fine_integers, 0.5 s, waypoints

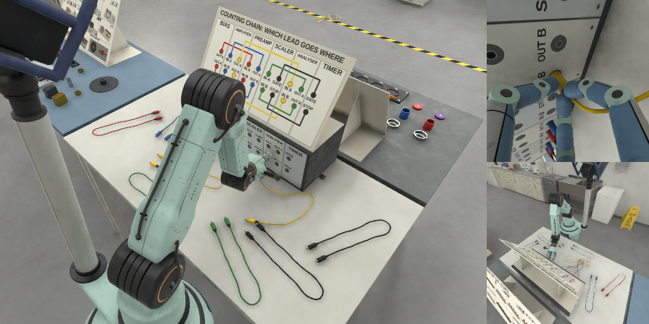R 534 141 64, 79 25 -56, -61 35 -71, 7, tips 0 -20 147, 8 -1 141, -7 -1 141. Base. Camera -130 -355 925, 52 46 -72, 66 -75 0
53417,14144,6375,-13492,17280,-4145,735,0,-1987,14673,795,-53,14090,-714,-74,14085,0,0,0

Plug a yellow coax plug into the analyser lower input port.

53098,14151,6302,-13483,17279,-4150,2630,0,-2289,14674,2497,1207,14765,-2504,1284,14767,0,0,0
